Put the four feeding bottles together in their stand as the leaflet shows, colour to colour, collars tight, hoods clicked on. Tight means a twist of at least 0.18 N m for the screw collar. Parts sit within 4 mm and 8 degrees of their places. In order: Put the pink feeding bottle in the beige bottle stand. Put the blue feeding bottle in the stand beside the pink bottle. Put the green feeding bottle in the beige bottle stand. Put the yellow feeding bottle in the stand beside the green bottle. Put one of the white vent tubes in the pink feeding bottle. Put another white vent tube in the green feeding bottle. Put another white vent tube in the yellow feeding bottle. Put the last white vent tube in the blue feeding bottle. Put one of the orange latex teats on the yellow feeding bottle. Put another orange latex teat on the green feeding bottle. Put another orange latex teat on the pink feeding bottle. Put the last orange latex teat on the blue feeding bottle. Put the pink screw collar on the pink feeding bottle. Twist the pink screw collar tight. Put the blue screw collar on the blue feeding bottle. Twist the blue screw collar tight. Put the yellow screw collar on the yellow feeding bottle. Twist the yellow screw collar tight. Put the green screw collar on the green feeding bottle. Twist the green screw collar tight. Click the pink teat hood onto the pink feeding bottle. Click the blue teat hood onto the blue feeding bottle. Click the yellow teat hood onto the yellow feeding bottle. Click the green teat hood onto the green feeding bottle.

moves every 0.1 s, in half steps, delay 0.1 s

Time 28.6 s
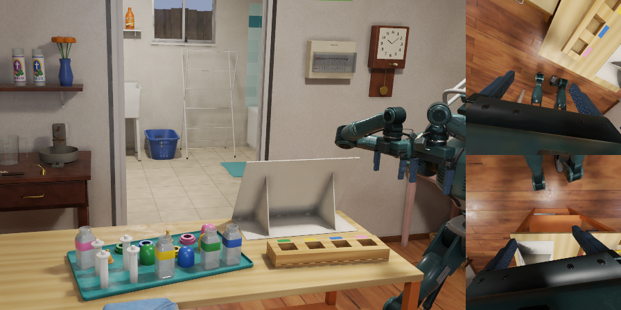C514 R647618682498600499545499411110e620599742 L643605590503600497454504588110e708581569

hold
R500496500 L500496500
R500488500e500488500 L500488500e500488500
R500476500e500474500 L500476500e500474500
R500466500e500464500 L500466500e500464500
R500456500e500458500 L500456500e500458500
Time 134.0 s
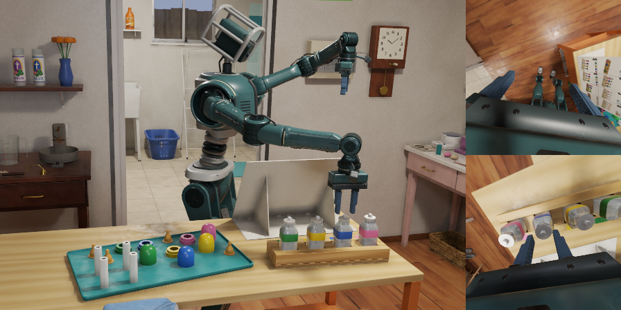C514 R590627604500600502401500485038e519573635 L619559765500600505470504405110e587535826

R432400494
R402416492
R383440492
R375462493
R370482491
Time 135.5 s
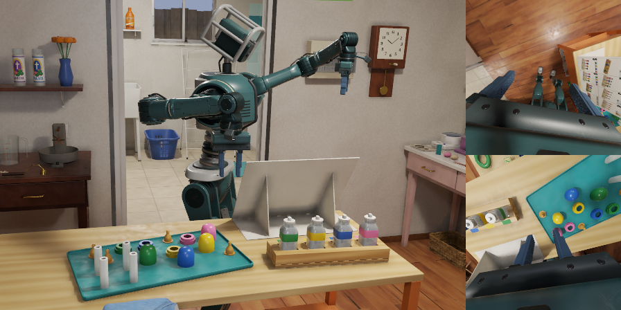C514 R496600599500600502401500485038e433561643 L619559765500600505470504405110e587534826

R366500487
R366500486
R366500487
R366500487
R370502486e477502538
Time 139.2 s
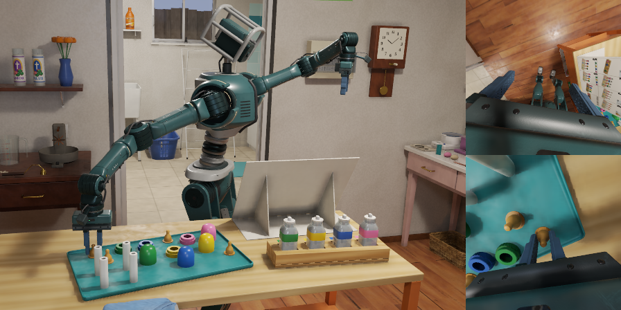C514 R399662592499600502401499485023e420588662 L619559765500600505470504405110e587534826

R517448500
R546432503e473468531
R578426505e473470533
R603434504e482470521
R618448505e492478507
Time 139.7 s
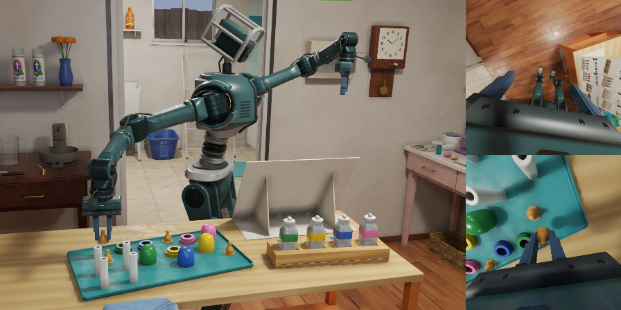C514 R409648592498600502401499485023e415581668 L619559765500600505470504405110e587535826

R629464506e501486496
R632474509e507494485
R633478511e513496476
R633480511e518498466
R632480507e527498455
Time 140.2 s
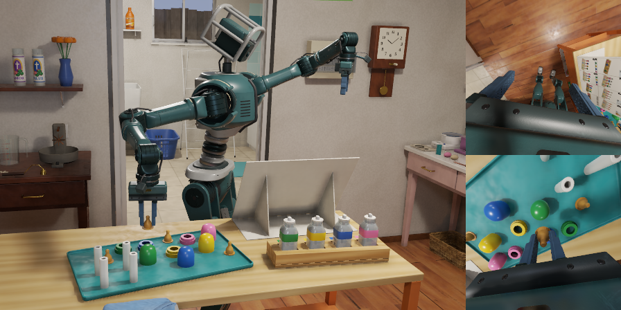C514 R443638594498600502401499485023e415577666 L619559765500600505470504405110e587534826

R633478504e535498448
R633478504e543496441
R634480506e550494438
R635480506e562492434
R635478506e572486433
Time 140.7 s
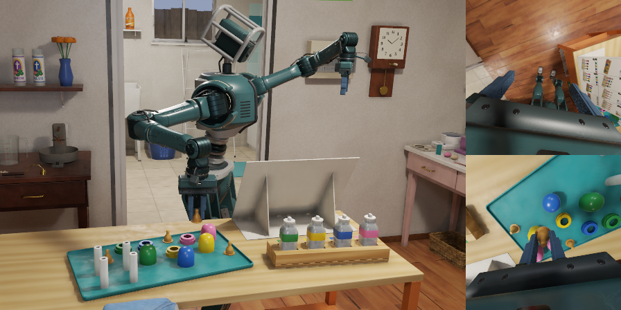C514 R480632596498600502401499485023e426576651 L619559765500600505470504405110e587535826

R635478506e579480434
R631478505e586476438
R630480503
R630482503
R632482507
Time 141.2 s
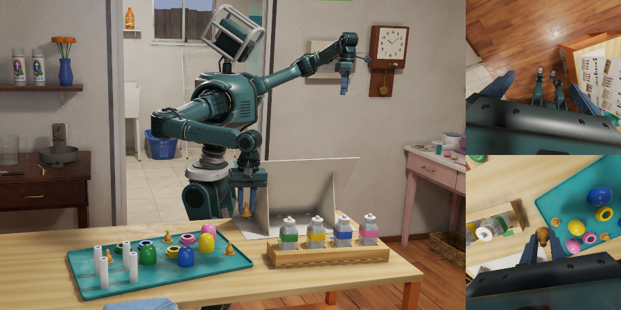C514 R517627597498600502401499485023e449570633 L619559765500600505470504405110e587535826

R630480509
R630480508
R627484504
R614494505e613476501
R597504504e596482509
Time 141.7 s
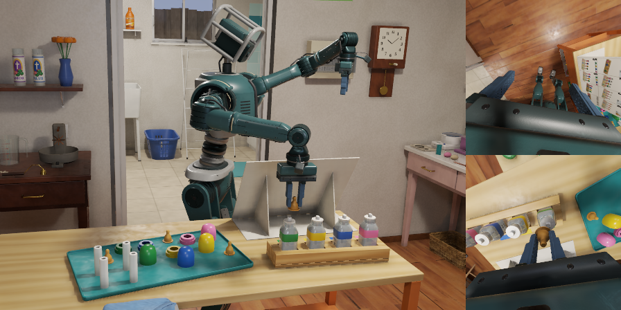C514 R553622598498600503401499485023e481561625 L619559765500600505470504405110e587534826

R566514500
R534524501
R513518500
R502506499
hold
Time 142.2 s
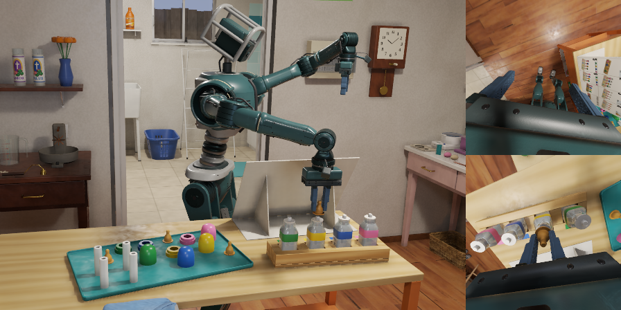C514 R569625599499600502401499485023e498560627 L619559765500600505470504405110e587534826

hold
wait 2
R499504503
R499508504
R499514504
R499518503
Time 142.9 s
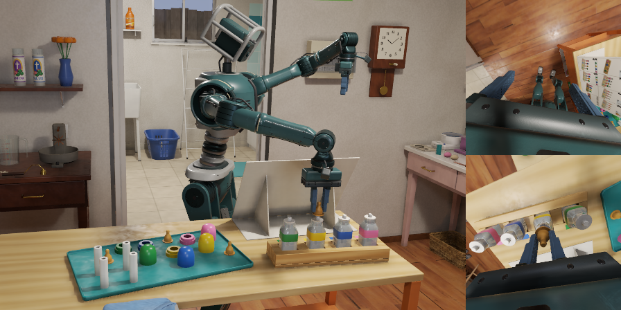C514 R569626599499600502401499485023e498560627 L619559765500600505470504405110e587534826

R499520503
R499518503
hold
R500504500
hold
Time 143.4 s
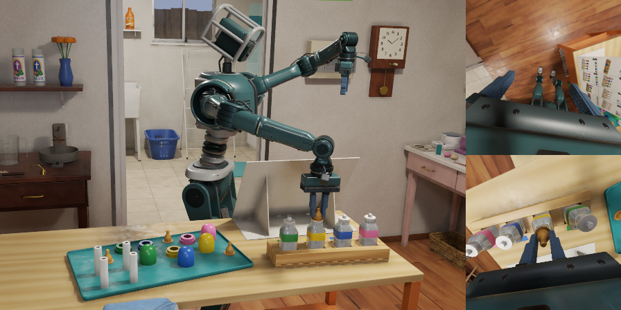C514 R569630600499600502401499485023e498561627 L619559765500600505470504405110e587534826

hold
R500502500500500500515
hold
hold
hold
R500496500
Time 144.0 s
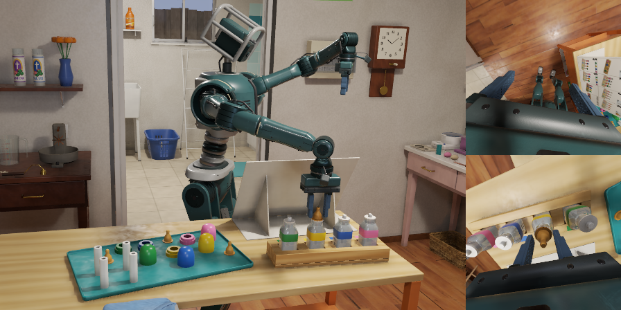C514 R569631600499600502401499485038e498561627 L619559765500600505470504405110e587534826

R500474500
R499452498
R494440500
R483444500
R451460492
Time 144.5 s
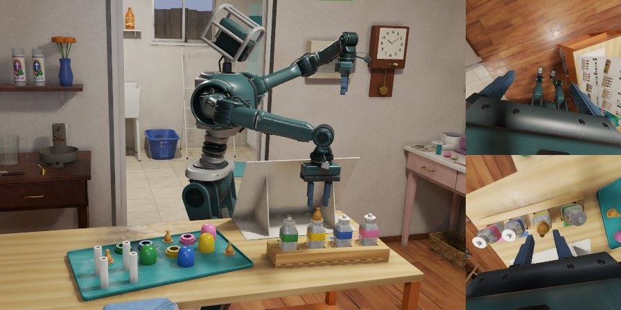C514 R568620600499600502401499485038e496559627 L619559765500600505470504405110e587534826

R413482488
R382500484
R369512484
R366518486
R368522487e385542528
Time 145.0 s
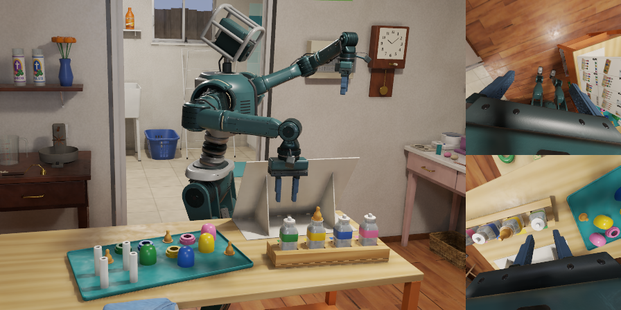C514 R540618597499600502401500485038e471562626 L619559765500600505470504405110e587534826

R368522487e392546538
R370522486e403544543
R369524484e410536551
R369524482e417530554
R371522484e426524556
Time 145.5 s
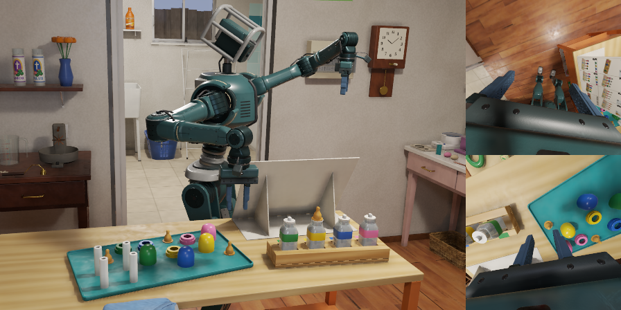C514 R503624593499600502401500485038e442573637 L619558765500600505470504405110e587535826

R367522483e433522557
R369522482e443516556
R368524485e451510555
R368526487e458506551
R369528489e465506544
